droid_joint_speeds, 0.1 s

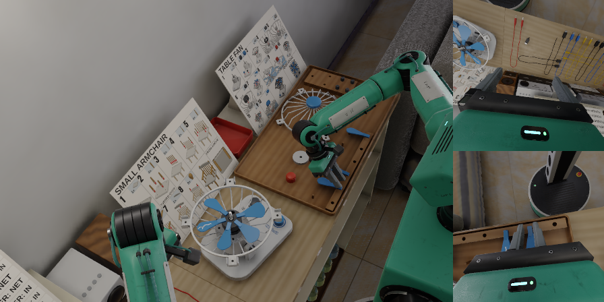R joints 66 62 -88 115 -80 97 -124, 366 -305 61, -57 2 -82, 5 100 -1, 20. L joints 105 56 -75 100 105 -116 49, 537 334 428, 0 0 -100, 0 100 0, 110. Torso joints 605. Base. Camera 140 598 1322, 37 -53 -76, -87 -47 -10

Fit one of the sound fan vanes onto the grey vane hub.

[-0.04, -0.02, -0.01, -0.02, -0.04, -0.04, -0.01, 0.82, 0.00, 0.00, 0.00, 0.00, 0.00, 0.00, 0.00, 0.00, 0.000, 0.000, 0.000, 0.00]
